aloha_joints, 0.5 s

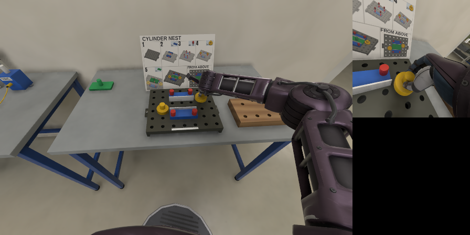R joints 94 17 -107 80 -132 64 -68, 653 -10 104, 23 25 -94, 88 -47 9, 21, tips 12 20 104, 20 54 106, 5 54 106, -9 36 47, -18 35 43. Torso joints 651. Base. Camera 128 14 518, 63 13 -76, 20 -98 0
[1.635, 0.298, -1.864, 1.389, -2.295, 1.112, -1.178, 0.26, 0.012, 0.020, 0.104, 0.020, 0.054, 0.106, 0.005, 0.054, 0.106, -0.009, 0.036, 0.047, -0.018, 0.035, 0.043, 0.651, 0.000, 0.000, 0.000]

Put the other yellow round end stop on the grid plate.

[1.632, 0.296, -1.873, 1.393, -2.324, 1.114, -1.162, 0.07, 0.014, 0.041, 0.098, 0.018, 0.044, 0.103, 0.004, 0.044, 0.101, -0.009, 0.036, 0.047, -0.018, 0.034, 0.043, 0.651, 0.000, 0.000, 0.000]
